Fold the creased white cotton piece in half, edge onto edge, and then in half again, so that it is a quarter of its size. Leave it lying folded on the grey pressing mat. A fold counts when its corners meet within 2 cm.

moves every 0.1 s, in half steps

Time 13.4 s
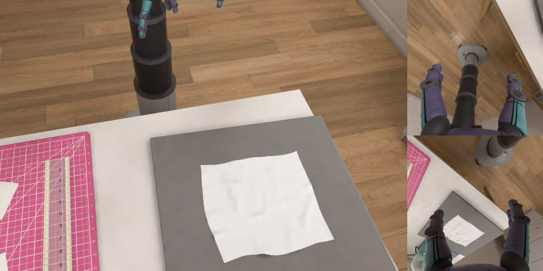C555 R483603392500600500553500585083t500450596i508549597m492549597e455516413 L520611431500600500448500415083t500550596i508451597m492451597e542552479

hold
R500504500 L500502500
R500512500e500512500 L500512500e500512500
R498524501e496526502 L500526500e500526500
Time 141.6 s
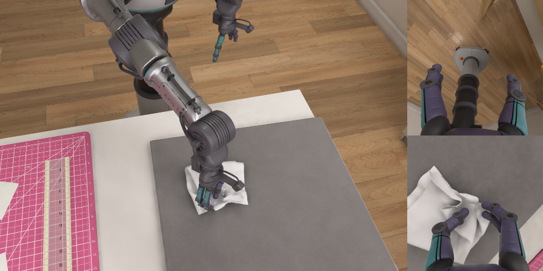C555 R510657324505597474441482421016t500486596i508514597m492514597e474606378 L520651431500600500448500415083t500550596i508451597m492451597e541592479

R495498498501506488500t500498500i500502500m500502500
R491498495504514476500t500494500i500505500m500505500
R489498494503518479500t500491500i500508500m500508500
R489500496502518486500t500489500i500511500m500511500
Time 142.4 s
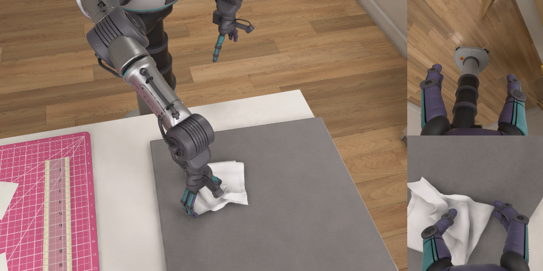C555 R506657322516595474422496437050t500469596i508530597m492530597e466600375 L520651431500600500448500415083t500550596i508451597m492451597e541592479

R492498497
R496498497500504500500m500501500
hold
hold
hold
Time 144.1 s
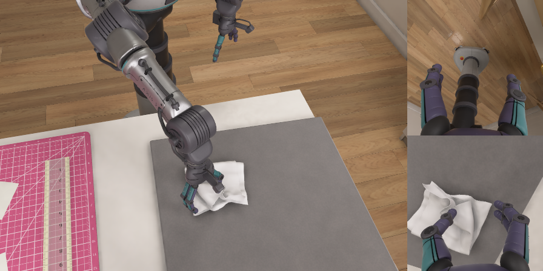C555 R507652322516596475421497439048t500470596i508529597m492530597e467598376 L520651431500600500448500415083t500550596i508451597m492451597e541592479

R510494513504498503500t500511500i500489500m500489500
R514496516505498502500t500511500i500488500m500488500
R514498516506496504500t500503500i500497500m500497500
R511504515506496504500t500510498i500492498m500492498
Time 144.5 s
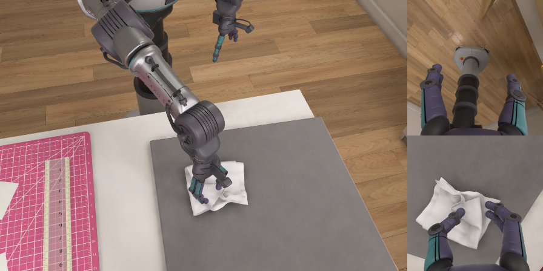C555 R510651326514597479423498437026t500481596i508518597m492519597e469598377 L520651431500600500448500415083t500550596i508451597m492451597e541592479

R510506511505498502500t500502500i500497500m500497500
R505506506504498500500t500504499i500496499m500496499
R502504504503498501500t500510497i500491498m500491498
R501502502t500499500i500500501m500500501
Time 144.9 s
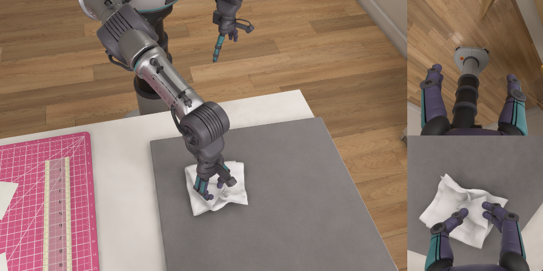C555 R511652327513598483424499435015t500487595i508513596m492513596e471600377 L520651431500600500448500415083t500550596i508451597m492451597e541592479

Rt500497501i500502501m500502501
hold
hold
R499508498
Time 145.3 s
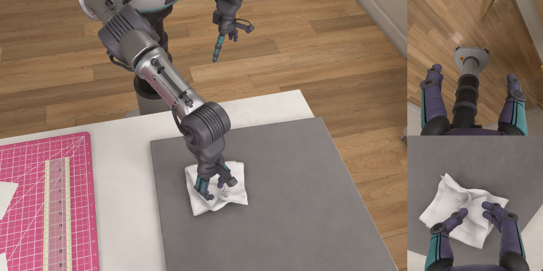C555 R511652327513598483424499435019t500484596i508515597m492515597e471600377 L520651431500600500448500415083t500550596i508451597m492451597e541592479

R500516496
R501518497
R500518500
R498514501
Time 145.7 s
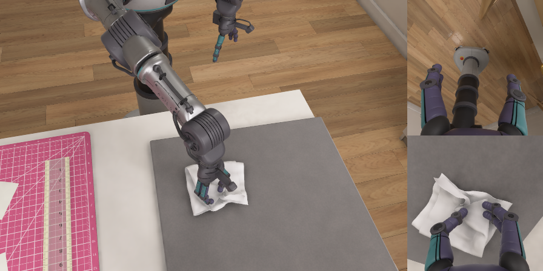C555 R511656327513598483424499435019t500484596i508515597m492515597e472603377 L520651431500600500448500415083t500550596i508451597m492451597e541592479

R498510501
R500506500
hold
hold
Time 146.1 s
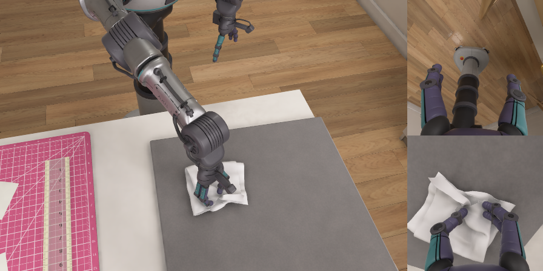C555 R511658327513598483424499435019t500484596i508515597m492515597e472604377 L520651431500600500448500415083t500550596i508451597m492451597e541592479

R500500500t500501500i500498500m500498500
R499500498t500504500i500495500m500495500
R497500499i500495500
Rt500504501i500495500m500495500
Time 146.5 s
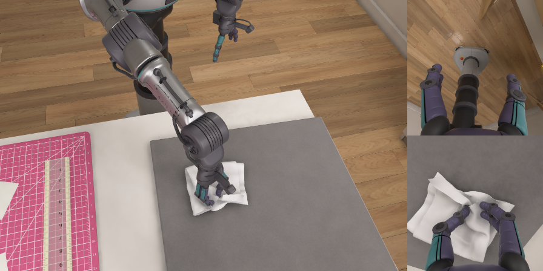C555 R511658327513598483424499435012t500487596i508511597m492511597e472604377 L520651431500600500448500415083t500550596i508451597m492451597e541592479

Rt500504501i500494500m500495500
Rt500505500i500494500m500495500
Rt500506500i500494500m500495500
Rt500506500i500494500m500495500
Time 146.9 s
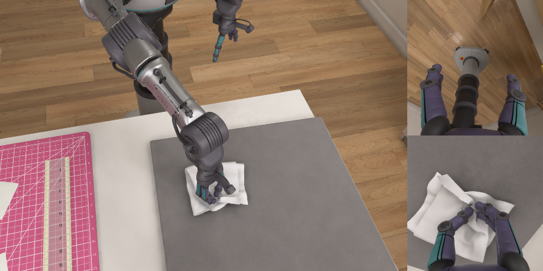C555 R511658327513598483424499435001t500493596i508505597m492506597e472604377 L520651431500600500448500415083t500550596i508451597m492451597e541592479

R498498501t500505500i500494500m500495500
Rt500506500i500494500m500494500
Rt500506499m500494499
hold
Rt500510495i500490495m500492496
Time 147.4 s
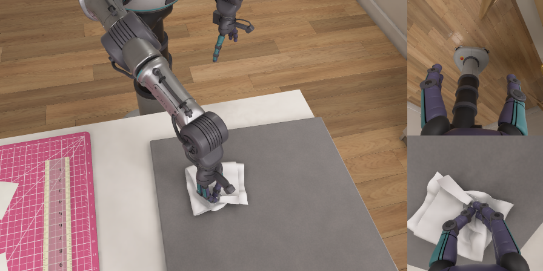C555 R511658327513598483424499435000t500495598i508502599m492503598e471604377 L520651431500600500448500415083t500550596i508451597m492451597e541592479

Rt500516490i500485492m500487493
R499494498t500520487i500483490m500484491
R499490498
R497488499500504500500
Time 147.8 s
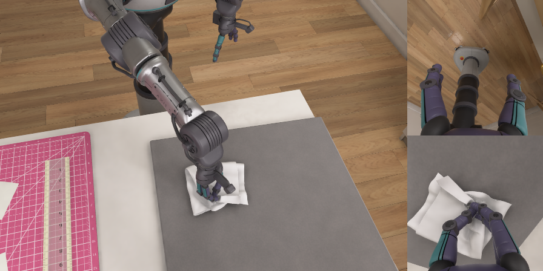C555 R511656326513598482423499436000t500497597i508499597m492502598e472604377 L520651431500600500448500415083t500550596i508451597m492451597e541592479

R495486498499508498500
R493488494501512497500
R491490491500516496500
R489494492498518496500
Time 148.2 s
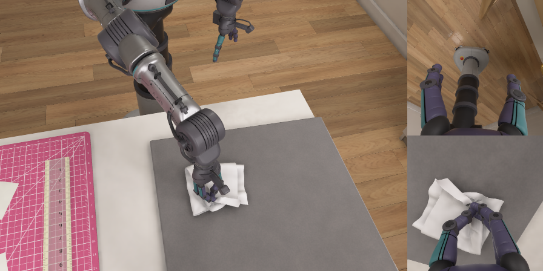C555 R509654325514597481417501444000t500497597i508499597m492502598e470602376 L520651431500600500448500415083t500550596i508451597m492451597e541592479

R490494493499516498500
R494496496499510498500
hold
hold
hold
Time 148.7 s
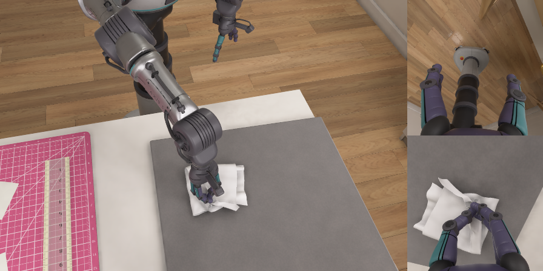C555 R508654324513597480414501449000t500497597i508499597m492502598e469601376 L520651431500600500448500415083t500550596i508451597m492451597e541592479

R497494499500504500500
R495490498502508499500
R493488499502510499500
R491488500502512499500
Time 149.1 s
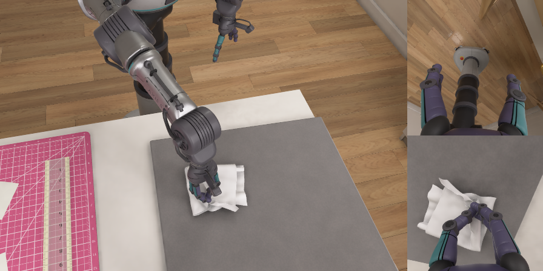C555 R507652324513597480411502454000t500497597i508499597m492502598e469600376 L520651431500600500448500415083t500550596i508451597m492451597e541592479

R489490501501514497500
R488492499499514498500
R490496498500512500500
R491498500502508499500
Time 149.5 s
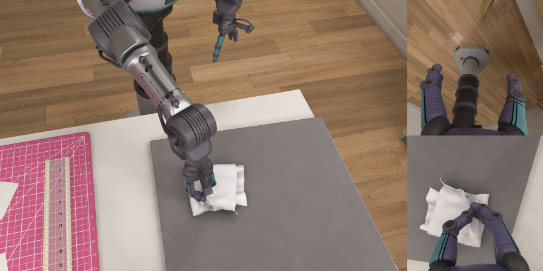C555 R505650323512597479407503463000t500497597i508499597m492502598e467598376 L520651431500600500448500415083t500550596i508451597m492451597e541592479

hold
R498500501500502500500t500518489
hold
hold
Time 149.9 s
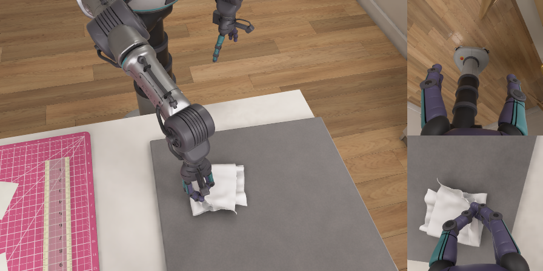C555 R504650323511597479406503465000t500497597i508499597m492502598e467597376 L520651431500600500448500415083t500550596i508451597m492451597e541592479

hold
hold
R497502499499504498500
R492506497499508498500e489500496
R489510494499508498500e487504495
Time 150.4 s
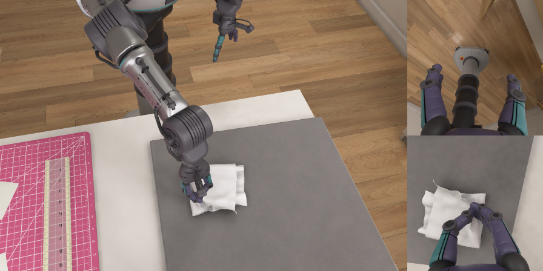C555 R503651323512597478405504468000t500497597i508499597m492502598e466597376 L520651431500600500448500415083t500550596i508451597m492451597e541592479

R489512494499508498500
R491512495499510498500
R493512494499508498500
R496510497499506498500
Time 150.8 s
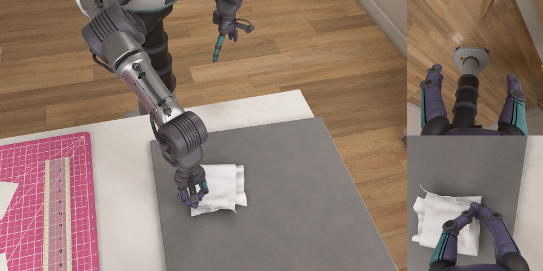C555 R501654321511597477404505474000t500497597i508499597m492502598e465598375 L520651431500600500448500415083t500550596i508451597m492451597e541592479

R499508498501506497500
hold
R500502500500500500500
hold
hold
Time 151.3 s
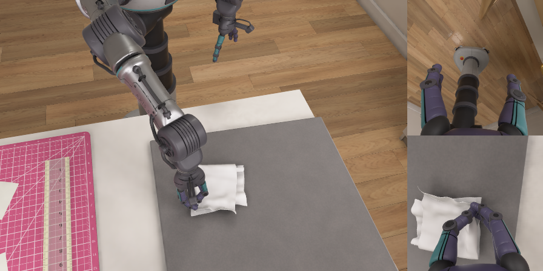C555 R501655321512597477403506476000t500497597i508499597m492502598e465599375 L520651431500600500448500415083t500550596i508451597m492451597e541592479

R497498499500502500500
R494498496499504498500
R493498494
R494500496497500499500
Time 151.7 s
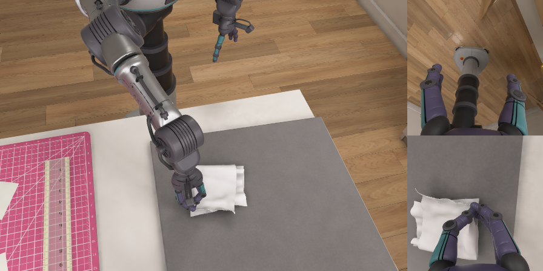C555 R500655320512596477403507478000t500497597i508499597m492502598e464599375 L520651431500600500448500415083t500550596i508451597m492451597e541592479

R496500497
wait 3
Rt500515491i500489493m500488493
R498498501t500501497i500502498m500501498
R496498500t500485500i500518500m500515500
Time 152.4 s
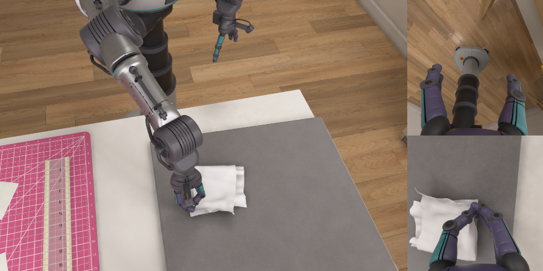C555 R500655320512596476403507477000t500497596i508500597m492503597e464599374 L520651431500600500448500415083t500550596i508451597m492451597e541592479

R496498500t500479500i500523500m500520499
R498496501t500478500i500524499m500519499
R498494501t500489499i500513499m500511499
R498492501t500497500i500505500m500504500
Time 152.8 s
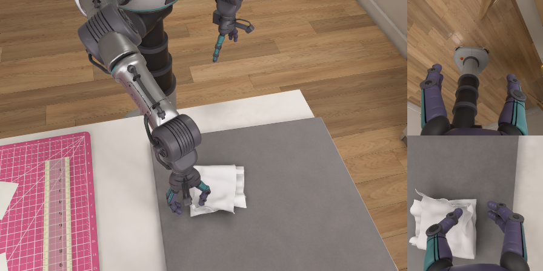C555 R499654320512596476403507477035t500476596i508523596m492522596e463598374 L520651431500600500448500415083t500550596i508451597m492451597e541592479

R498488501
R500484500i500499500
R503482501i500499500
R503486501
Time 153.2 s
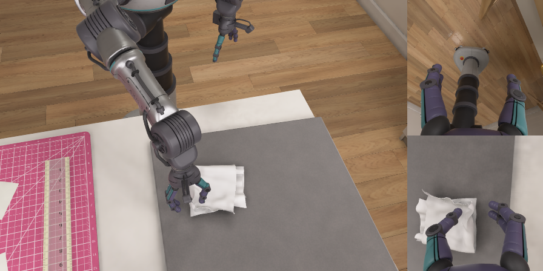C555 R499651320512596476403507477035t500476596i508523597m492523597e463597375 L520651431500600500448500415083t500550596i508451597m492451597e541592479

hold
hold
hold
R501496502499492503500
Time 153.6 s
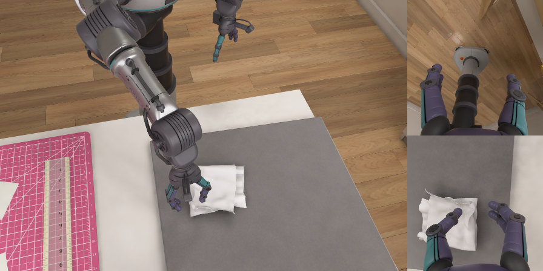C555 R499651320512596476403506477035t500477596i508523597m492523597e463596375 L520651431500600500448500415083t500550596i508451597m492451597e541592479

R504492505495484504500
R507490506494480505500
R508492507494478507500
R510492507495476509500
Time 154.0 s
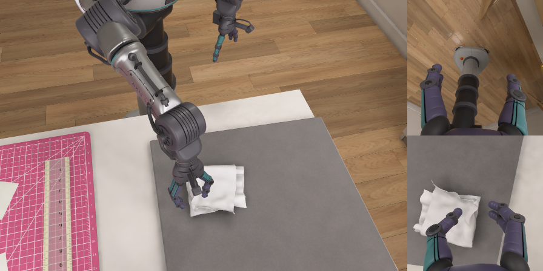C555 R501649321512596474408501461035t500477596i508523597m492523597e463594376 L520651431500600500448500415083t500550596i508451597m492451597e541592479

R512490507495474509500
R516490510493470510500
R517492512493468510500
R518492511493468510500
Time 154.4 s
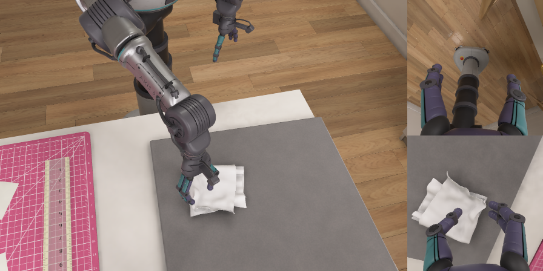C555 R504647324511595472419492441035t500477596i508523597m492523597e465593377 L520651431500600500448500415083t500550596i508451597m492451597e541592479

R518494511492466511500
R522494514492466511500
R525494515493466510500
R524498513493464510500
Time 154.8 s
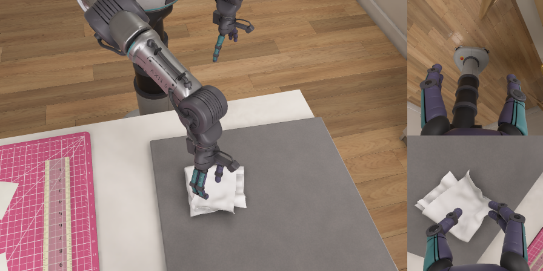C555 R509646326511595469439482423035t500477596i508523597m492523597e467592378 L520651431500600500448500415083t500550596i508451597m492451597e541592479

R524500513492464511500
R526498512492464511500
R525500511492464511500
R524502509492466511500
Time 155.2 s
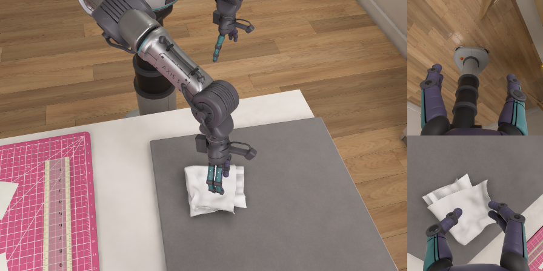C555 R515646329512593466464472411035t500477596i508523597m492523597e470592379 L520651431500600500448500415083t500550596i508451597m492451597e541592479

R522504510492466511500e511508499
R519506509493466510500e506510499
R517506508493468510500e506508499
R514506507493472510500
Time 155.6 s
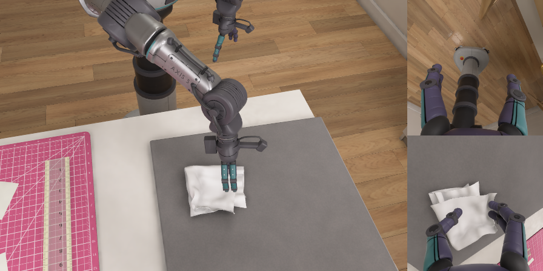C555 R519647330514592464490466407035t500477596i508523597m492523597e472593380 L520651431500600500448500415083t500550596i508451597m492451597e541592479

R514506507493472510500
R511506506494474507500
R511508504494476507500
R508508503496480506500
